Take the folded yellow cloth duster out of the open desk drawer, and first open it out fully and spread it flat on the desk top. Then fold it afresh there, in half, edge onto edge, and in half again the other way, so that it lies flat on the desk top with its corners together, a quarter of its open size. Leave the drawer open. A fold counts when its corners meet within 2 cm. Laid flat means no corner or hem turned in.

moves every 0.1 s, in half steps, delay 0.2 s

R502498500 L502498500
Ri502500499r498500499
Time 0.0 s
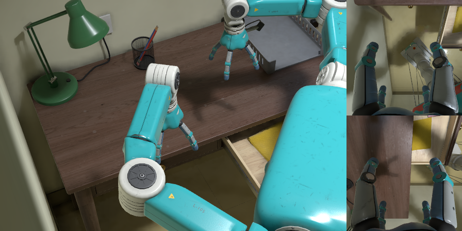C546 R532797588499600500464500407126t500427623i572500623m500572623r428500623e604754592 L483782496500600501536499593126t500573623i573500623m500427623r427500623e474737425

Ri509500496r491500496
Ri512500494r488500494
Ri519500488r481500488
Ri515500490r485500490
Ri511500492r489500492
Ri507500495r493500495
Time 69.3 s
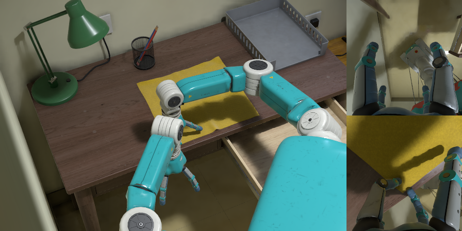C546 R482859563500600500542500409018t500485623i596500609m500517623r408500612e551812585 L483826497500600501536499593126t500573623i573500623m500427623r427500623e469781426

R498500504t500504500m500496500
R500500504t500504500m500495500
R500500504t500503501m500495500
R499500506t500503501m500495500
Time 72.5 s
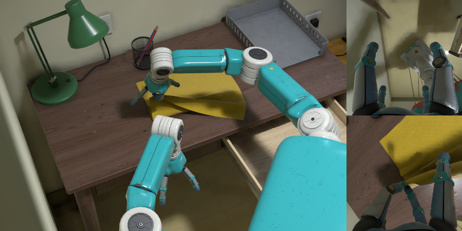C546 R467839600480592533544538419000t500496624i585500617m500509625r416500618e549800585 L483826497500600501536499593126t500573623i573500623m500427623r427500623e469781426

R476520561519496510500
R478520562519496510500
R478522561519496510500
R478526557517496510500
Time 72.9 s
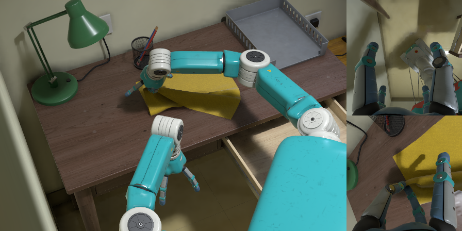C546 R461843615472585545543553427000t500496624i585500617m500509625r416500618e547803584 L483826497500600501536499593126t500573623i573500623m500427623r427500623e469781426

R481528550511498507500
R484530542506500503500
R487524531504500504500
R492518523
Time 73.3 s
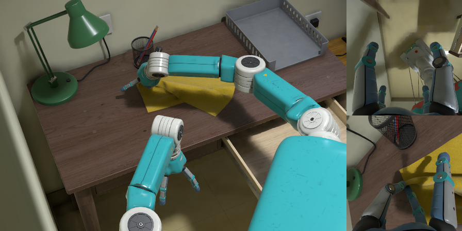C546 R455849627466578553541563434000t500496624i585500617m500508625r416500618e544806582 L483826497500600501536499593126t500573623i573500623m500427623r427500623e469781426

R497510512502498502500
hold
R502496500
hold
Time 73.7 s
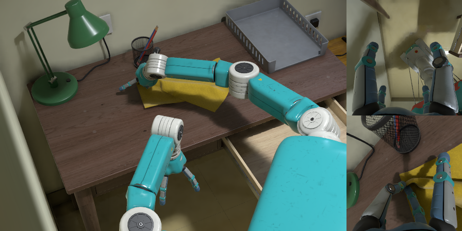C546 R453853633465576555540565436000t500496624i585500617m500508625r416500618e540809579 L483826497500600501536499593126t500573623i573500623m500427623r427500623e469781426

hold
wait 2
R500502502t500511493m500483490
R498508504t500504496i503500498m500491494r496500497
R496504504t500492498i508500494m500503497r493500495
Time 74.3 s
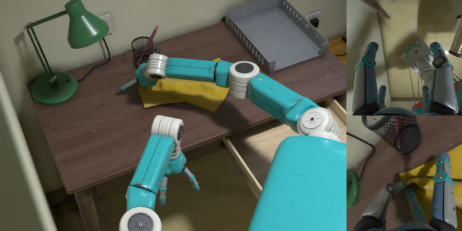C546 R453853633464576555541566436000t500495624i585500617m500508625r416500618e540809579 L483826497500600501536499593126t500573623i573500623m500427623r427500623e469781426

R499494506t500487499m500510499r488500491
R499488506t500486500m500512500r489500491
R497488506t500491500i504500497m500510501r493500494
R497482506t500497500i504500497m500505500
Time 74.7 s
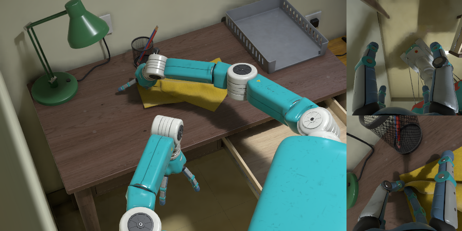C546 R452855634464576555541565436007t500489623i591500613m500510622r411500615e539809578 L483826497500600501536499593126t500573623i573500623m500427623r427500623e469781426

R497474508m500501500r497500497
R497468512
R495464513
R495456509i501500499r498500498
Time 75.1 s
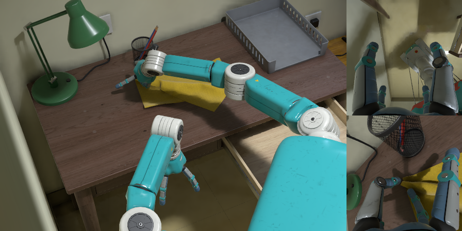C546 R451851636464576555541566436024t500481623i595500610m500519623r407500611e536807576 L483826497500600501536499593126t500573623i573500623m500427623r427500623e469781426

R499448506
R502446500r498500498
R506450495r496500496
R505468493
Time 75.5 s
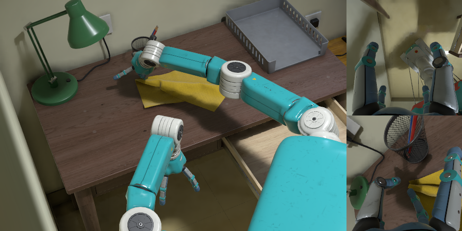C546 R450843638464576555541566436024t500481623i596500609m500519623r408500612e533802574 L483826497500600501536499593126t500573623i573500623m500427623r427500623e469781426

R504486496
hold
hold
R525500485492512499500m500501500
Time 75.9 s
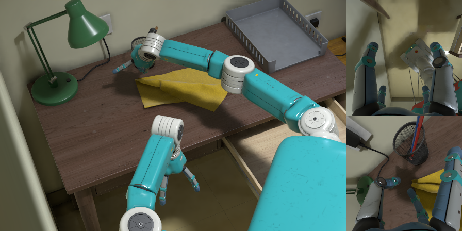C546 R451836637464575555541566436024t500481623i596500609m500518623r408500612e535800576 L483826497500600501536499593126t500573623i573500623m500427623r427500623e469781426

R550504473482524500500
R559504468480528500500
R559504466480528500500
R557506466480528498500
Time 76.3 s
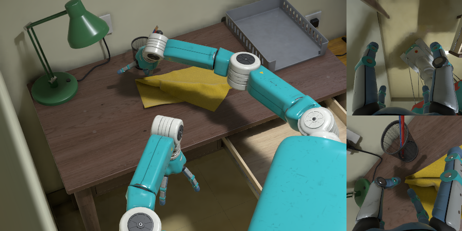C546 R458837634471580552533560427025t500481623i596500609m500519623r408500612e540800580 L483826497500600501536499593126t500573623i573500623m500427623r427500623e469781426

R559506468480528498500
R557504468480528500500
R557504468480528500500
R557506468478526500500
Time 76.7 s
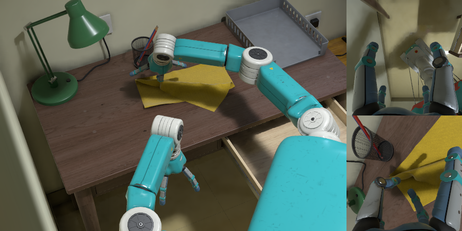C546 R470839626481587545516548414025t500481623i596500609m500519623r408500612e549800586 L483826497500600501536499593126t500573623i573500623m500427623r427500623e469781426

R559506468478526498500
R559504468480528498500
R557504468480528498500
R557506468480528500500
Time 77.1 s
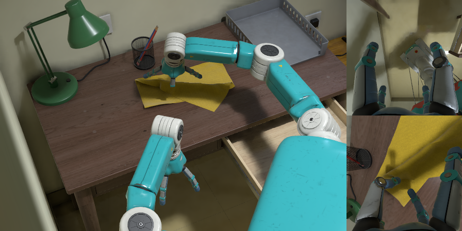C546 R481841620489593535500535406025t500481623i596500609m500519623r408500612e558801590 L483826497500600501536499593126t500573623i573500623m500427623r427500623e469781426

R559506468480528500500
R559506468480526498500
R557506468480526498500
R557506468480528500500
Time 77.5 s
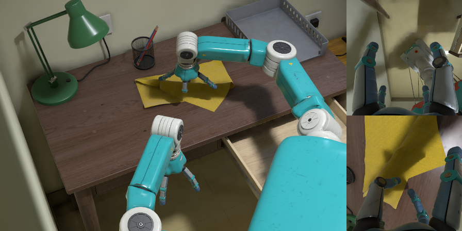C546 R496843612496598520477519405025t500481623i596500609m500519623r408500612e568801592 L483826497500600501536499593126t500573623i573500623m500427623r427500623e469781426

R557506470480528500500
R548506475480524500500
R534510480482520500500
R525526485490512499500
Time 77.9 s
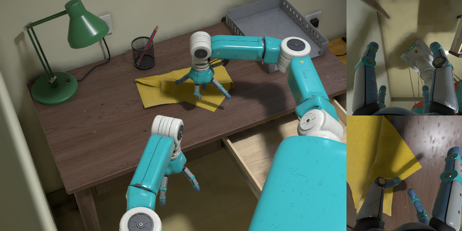C546 R508845605499600506458505409025t500481623i596500609m500519623r408500612e579799594 L483826497500600501536499593126t500573623i573500623m500427623r427500623e469781426

R519542490
R510542495
R504532500
R500516500
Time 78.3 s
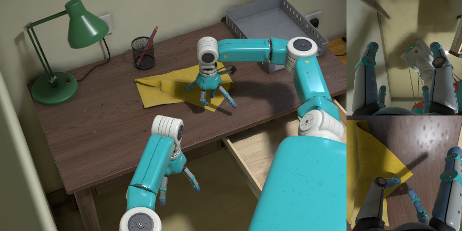C546 R513852602500600500451500413025t500481623i596500609m500519623r408500612e585800595 L483826497500600501536499593126t500573623i573500623m500427623r427500623e469781426

hold
hold
hold
R502498500
R502502500
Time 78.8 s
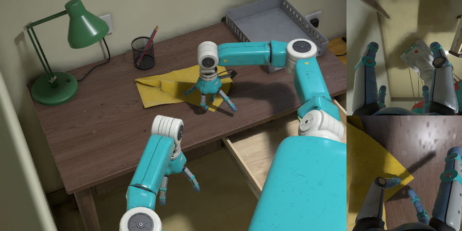C546 R513856602500600500451500413025t500481623i596500609m500519623r408500612e585802595 L483826497500600501536499593126t500573623i573500623m500427623r427500623e469781426

R502506502
R502506502
R502506500
R502506500
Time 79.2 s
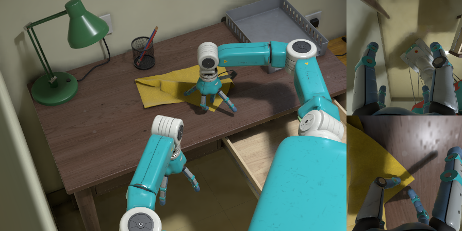C546 R513857603500600500451500413025t500481623i596500609m500519623r408500612e585802595 L483826497500600501536499593126t500573623i573500623m500427623r427500623e469781426

R502506500
R502506500
R500506498
R502498500
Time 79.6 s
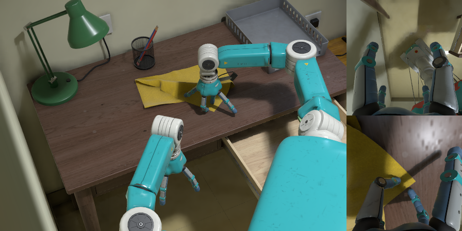C546 R513859603500600500451500413025t500481623i596500609m500519623r408500612e585803595 L483826497500600501536499593126t500573623i573500623m500427623r427500623e469781426

R502496498
Rt500499501
hold
hold
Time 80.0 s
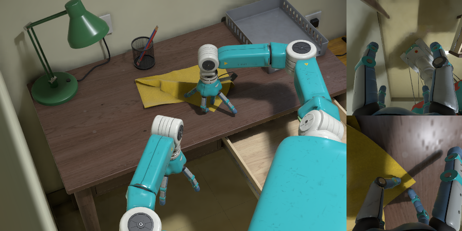C546 R513859603500600500451500413025t500481623i596500609m500519623r408500612e585803595 L483826497500600501536499593126t500573623i573500623m500427623r427500623e469781426

Rt500499500
Rt500501500
R500500500t500505500m500496500
R502502500
R502502502500498500500t500505500m500496500
R504502504t500505500m500495500
R504502504t500504500m500495500
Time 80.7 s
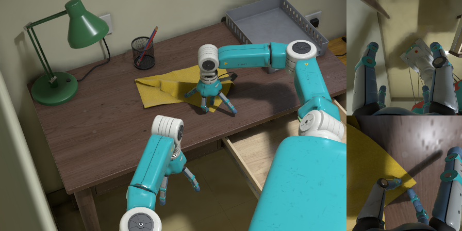C546 R513859603500600500451500413018t500485623i596500609m500517623r408500612e585803595 L483826497500600501536499593126t500573623i573500623m500427623r427500623e469781426

R504500504t500504500m500495500
R505500506t500504500m500495500
R505500506t500504500m500495500
R505500506t500504501m500495500
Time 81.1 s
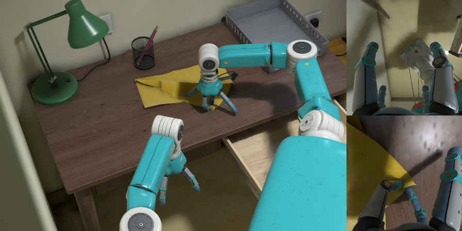C546 R514859604500600500452500412007t500491623i596500609m500512623r408500612e586803595 L483826497500600501536499593126t500573623i573500623m500427623r427500623e469781426

R505502506t500504501m500495500
R507502505t500504500m500494499
Rt500506500m500492501
Rt500504497m500492496
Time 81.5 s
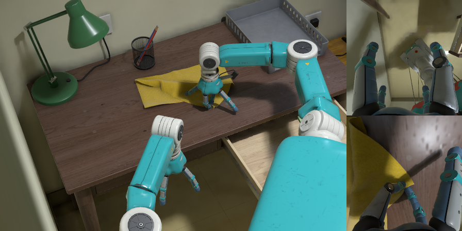C546 R514859605500600500452500412001t500495624i596500609m500509624r408500612e586803595 L483826496500600501536499593126t500573623i573500623m500427623r427500623e469781426

Rt500510495i497500503m500486492r498500498
Rt500515491i495500504m500481487r501500501
Ri495500504m500481489r504500503
Rt500514493i495500504r505500503
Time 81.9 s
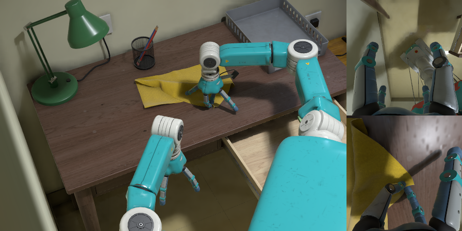C546 R514859605499600500452499412000t500496624i595500609m500508625r408500612e586802595 L483826496500600501536499593126t500573623i573500623m500427623r427500623e469781426

Ri495500504r504500503
Ri495500504r506500504
Ri494500504r506500504
Ri495500503r504500502
R502496502502498498500r502500501
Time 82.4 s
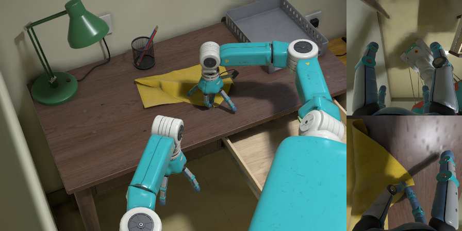C546 R514859605499600500452500412000t500497625i588500615m500509625r413500616e586802595 L483826496500600501536499593126t500573623i573500623m500427623r427500623e469781426

R500482502502494498500i496500502r502500501
R498464504504488500500i495500503r504500502
R497446508506482501500
R496440517508480499500i496500502
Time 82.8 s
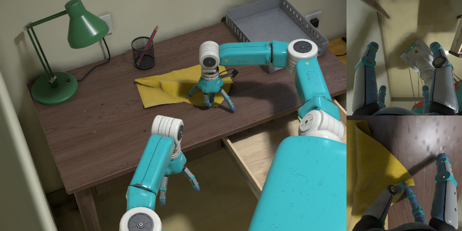C546 R514857606500600500454501411000t500497625i583500618m500509626r418500619e586802595 L483826497500600501536499593126t500573623i573500623m500427623r427500623e469781426

R497438526508478499500i498500501r502500501
R500440536508476499500r502500501
R502444544508476499500i499500500
R503452552508476499500
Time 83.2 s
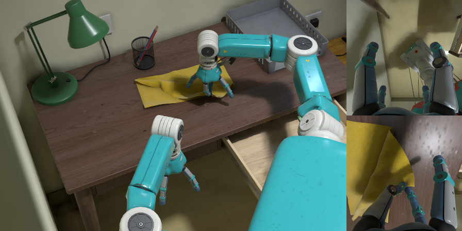C546 R513846610500600506467506406000t500497625i578500621m500509626r422500621e585798595 L483826497500600501536499593126t500573623i573500623m500427623r427500623e469781426

R506460558508476499500i499500500r501500500
R506470564508478499500i498500501
R509480565510478499500r501500500
R511492567510476499500
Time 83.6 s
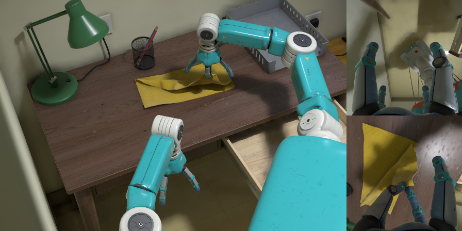C546 R514835621499599512485511402000t500497625i577500621m500509626r423500622e583794594 L483826497500600501536499593126t500573623i573500623m500427623r427500623e469781426

R513500567508476501500
R513510565508476501500
R513518565510476499500
R514526561510478499500
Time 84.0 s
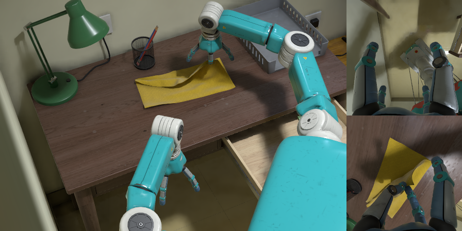C546 R515833636497598517503518402000t500498625i575500622m500509626r424500622e581794594 L483826497500600501536499593126t500573623i573500623m500427623r427500623e469781426

R514534557508478499500
R515544549508478499500
R514550543508480501500
R513548533506486501500
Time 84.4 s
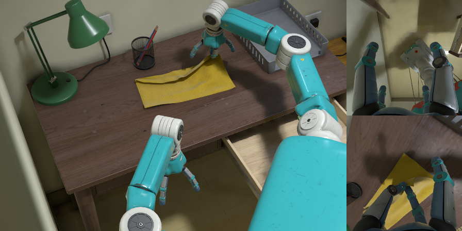C546 R518838648494597522518523404000t500498624i575500622m500509626r424500622e578797594 L483826497500600501536499593126t500573623i573500623m500427623r427500623e469781426

R510540519
R507532509502498500500
R507526505
R504516504
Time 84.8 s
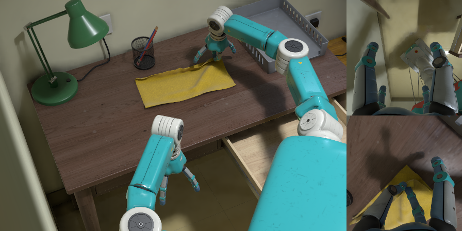C546 R520850657491596526530527408000t500498624i575500622m500509626r424500622e578801594 L483826497500600501536499593126t500573623i573500623m500427623r427500623e469781426

R502504502
hold
hold
hold
